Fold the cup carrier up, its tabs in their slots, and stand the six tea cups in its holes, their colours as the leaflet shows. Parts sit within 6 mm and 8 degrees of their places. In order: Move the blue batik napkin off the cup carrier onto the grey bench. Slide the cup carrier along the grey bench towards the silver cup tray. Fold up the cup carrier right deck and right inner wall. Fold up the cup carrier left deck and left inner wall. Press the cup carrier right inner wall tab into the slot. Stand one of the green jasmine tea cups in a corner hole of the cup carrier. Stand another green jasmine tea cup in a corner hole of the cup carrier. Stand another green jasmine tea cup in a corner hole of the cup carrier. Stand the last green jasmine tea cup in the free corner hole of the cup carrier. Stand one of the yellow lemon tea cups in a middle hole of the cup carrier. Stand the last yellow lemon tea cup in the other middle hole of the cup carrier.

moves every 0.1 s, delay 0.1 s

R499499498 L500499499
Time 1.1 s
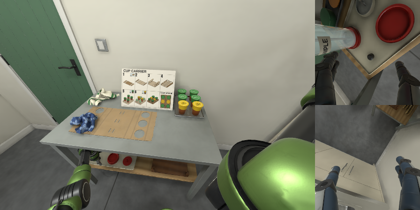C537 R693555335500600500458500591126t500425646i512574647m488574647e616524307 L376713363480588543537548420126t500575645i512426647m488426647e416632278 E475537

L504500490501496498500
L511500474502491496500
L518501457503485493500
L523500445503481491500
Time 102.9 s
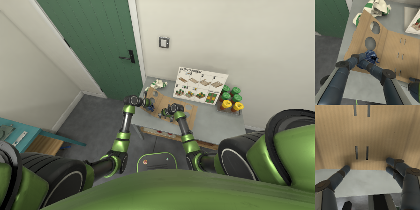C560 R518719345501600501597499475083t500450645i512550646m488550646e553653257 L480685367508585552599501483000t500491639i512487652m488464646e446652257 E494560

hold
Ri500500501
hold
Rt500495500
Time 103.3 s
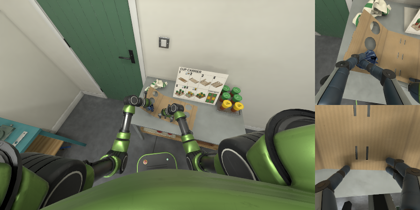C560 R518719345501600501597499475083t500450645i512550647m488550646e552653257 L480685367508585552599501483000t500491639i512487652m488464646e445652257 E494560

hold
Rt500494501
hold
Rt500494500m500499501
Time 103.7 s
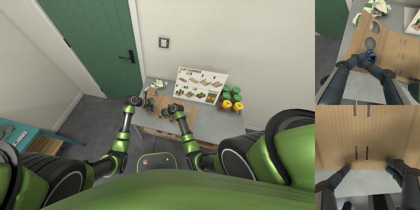C560 R518719345501600501597499475083t500450646i512550647m488550647e553653257 L480685367508585552599501483000t500491639i512487652m488464646e445652257 E494560

hold
hold
Rt500493499
Rt500493500
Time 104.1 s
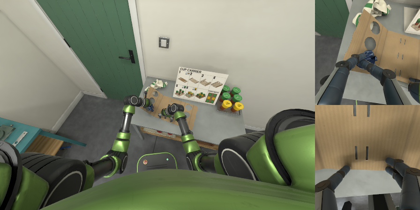C560 R518719345501600501597499475083t500450646i512549647m488550647e553653257 L480685367508585552599501483000t500491639i512487652m488464646e445652257 E494560

Ri500501500
hold
Rt500495500
Rm500500501
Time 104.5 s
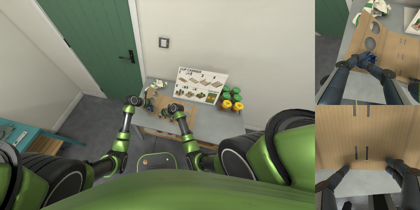C560 R518719345501600500597499475084t500448646i512549647m488550647e552653257 L480685367508585552599501483000t500491639i512487652m488464646e445652257 E494560

Ri500502500
hold
Rt500496500
R501511498499500499500
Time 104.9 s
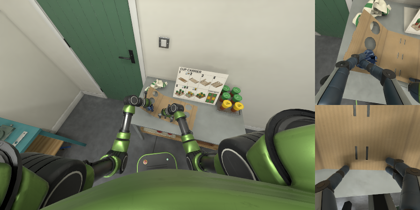C560 R518719345501600500597499475084t500448646i512549647m488550647e552653257 L480685367508585552599501483000t500491639i512487652m488464646e445652257 E494560

hold
hold
L500500501
hold
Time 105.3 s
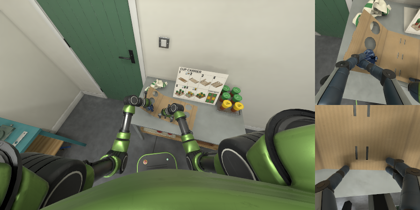C560 R518719345501600500597499475084t500448646i512550647m488550647e552653257 L480685367508585552599501483000t500491639i512487652m488464646e445652257 E494560

Rt500496500i500502500
hold
hold
hold
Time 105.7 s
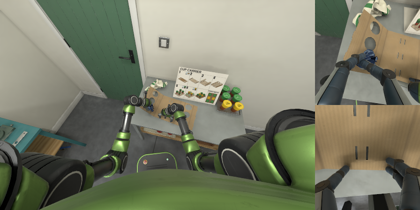C560 R518719345501600500597499475085t500448645i512550647m488550647e552653257 L480685367508585552599501483000t500491639i512487652m488464646e445652257 E494560

hold
Rt500497500
hold
hold
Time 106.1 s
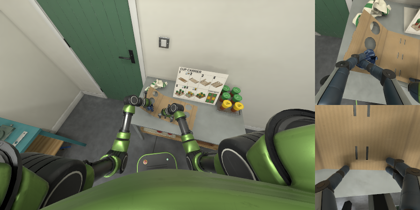C560 R518719345501600500597499475085t500448645i512550647m488550647e552653257 L480685367508585552599501483000t500491639i512487652m488464646e445652257 E494560

hold
hold
hold
Ri500501500
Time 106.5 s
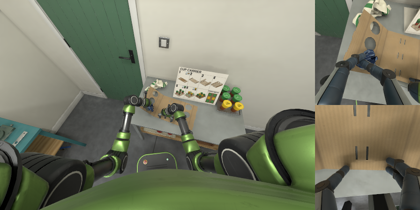C560 R518719345501600500597499475085t500449645i512550647m488550647e552653257 L480685367508585552599501483000t500491639i512487652m488464646e446652257 E494560

hold
hold
hold
hold
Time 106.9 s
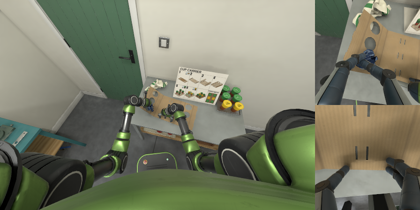C560 R518719345501600500597499475085t500449645i512550647m488550647e552653257 L480685367508585552599501483000t500491639i512487652m488464646e446652257 E494560

Rm500499500
hold
hold
Rt500498501
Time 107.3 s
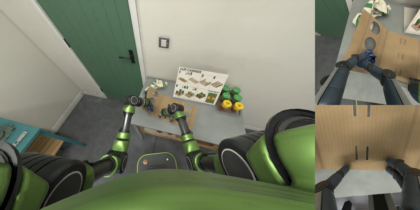C560 R518719345501600500597499475085t500449645i512550646m488550646e552653257 L480685367508585552599501483000t500491640i512487652m488464646e446652257 E494560

Ri500500501
hold
Rm500499501
hold
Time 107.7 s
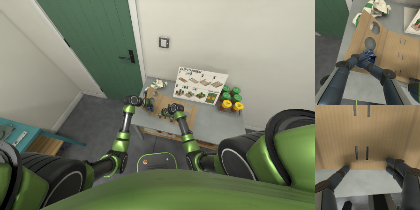C560 R518719345501600500597500475085t500449646i512551646m488550646e552653257 L480685367508585552599501483000t500491640i512487652m488464646e445652257 E494560

hold
hold
hold
Rt500498500i500499500
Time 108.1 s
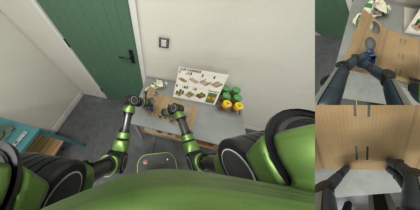C560 R518719345501600500597499475085t500449646i512551647m488550647e552653257 L480685367508585552599501483000t500491640i512487652m488464646e446652257 E494560

hold
hold
hold
hold
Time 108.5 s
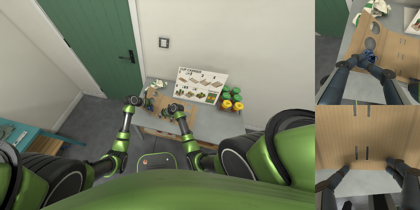C560 R518719345501600500597499475085t500449645i512550647m488550647e552653257 L480685367508585552599501483000t500491640i512487652m488464646e446652257 E494560

hold
Rm500498500
hold
Rm500498501
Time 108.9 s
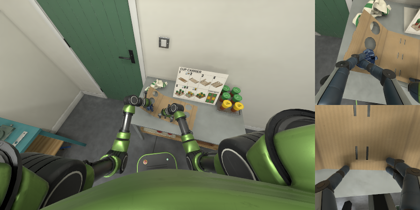C560 R518719345501600500597499475085t500449645i512550646m488550646e552653257 L480685367508585552599501483000t500491640i512487652m488464646e445652257 E494560

hold
Ri500498500
Ri500498500
Ri500498501
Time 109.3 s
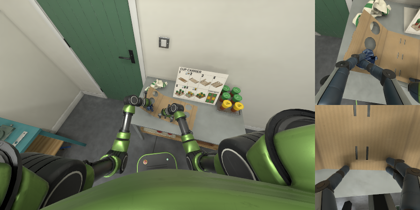C560 R518719345501600500597499475085t500448645i512550646m488550646e552653257 L480685367508585552599501483000t500491640i512487652m488464646e446652257 E494560

hold
hold
Rt500499501
hold
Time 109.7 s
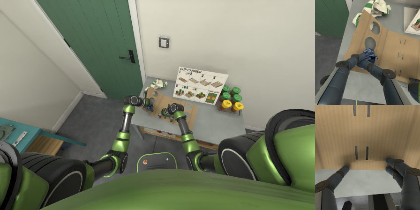C560 R518719345501600500597499475085t500448645i512550647m488550647e552653257 L480685367508585552599501483000t500491640i512487652m488464646e446652257 E494560

hold
hold
Rt500499500
hold
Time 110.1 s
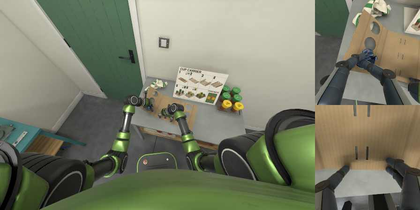C560 R518719345501600500597499475084t500449646i512550647m488550647e552653257 L480685367508585552599501483000t500491640i512487652m488464646e446652257 E494560

hold
hold
hold
hold
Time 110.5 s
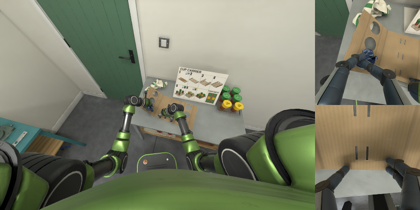C560 R518719345501600500597499475085t500449645i512550647m488550647e552653257 L480685367508585552599501483000t500491640i512487652m488464646e446652257 E494560

Rt500500501
hold
hold
hold
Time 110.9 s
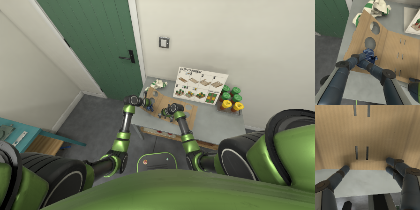C560 R518719345501600500597499475084t500449646i512550647m488550647e552653257 L480685367508585552599501483000t500491640i512487652m488464646e446652257 E494560

Ri500498500
hold
Rm500497500
hold
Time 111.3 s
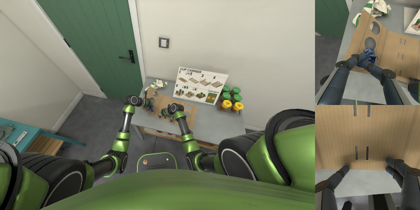C560 R518719345501600500597499475084t500449646i512550647m488550647e552653257 L480685367508585552599501483000t500491640i512487652m488464646e446652257 E494560

hold
Rm500497501
hold
hold
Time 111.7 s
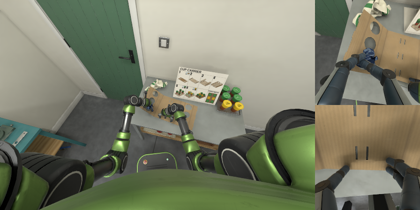C560 R518719345501600500597500475085t500449646i512550646m488550646e552653257 L480685367508585552599501483000t500491640i512487652m488464646e445652257 E494560

hold
hold
hold
hold
